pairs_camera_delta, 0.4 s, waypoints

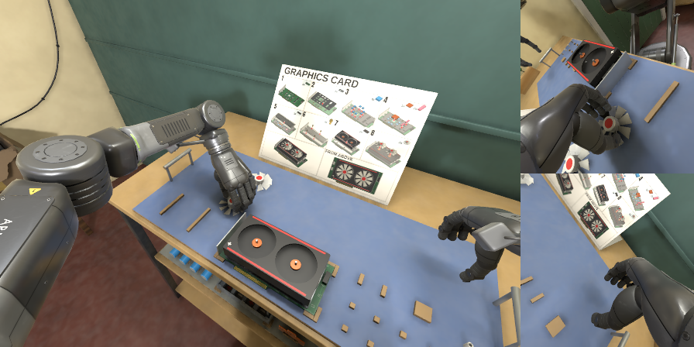R 346 140 421, 2 74 68, 14 -67 73, 63, tips 15 8 125, 21 85 126, 4 86 126, -12 86 122, -27 88 109. L -76 72 640, 2 74 68, -60 -53 60, 44, tips 15 -17 125, 21 -76 126, 4 -77 125, -12 -77 122, -27 -79 109. Base. Camera 517, -2 -74 -68

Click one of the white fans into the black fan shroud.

R: position x=+0 y=+0 z=+0 grip=+1 thumb thumb_x=+0 thumb_y=+0 thumb_z=+0 index index_x=+0 index_y=+1 index_z=+0 middle middle_x=+0 middle_y=+0 middle_z=+0 ring ring_x=+0 ring_y=+0 ring_z=+0 little little_x=+0 little_y=+0 little_z=+0 | L: position x=+0 y=+0 z=+0 grip=-13 thumb thumb_x=+0 thumb_y=-7 thumb_z=+0 index index_x=+0 index_y=+9 index_z=+0 middle middle_x=+0 middle_y=+8 middle_z=+0 ring ring_x=+0 ring_y=+8 ring_z=+0 little little_x=-1 little_y=+9 little_z=+0 | base forward=+0 left=+0 turn_left=+0.0
